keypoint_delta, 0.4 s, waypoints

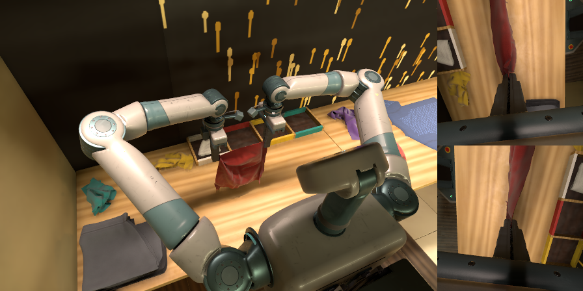R 182 785 739, 0 100 0, -33 0 95, 2. L -20 786 669, 0 100 0, 33 0 -94, 2. Base. Camera 1097, -1 73 68, 100 1 0

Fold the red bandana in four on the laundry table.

R500500500498499504501499496 L500500500498500505501500496 B500500500
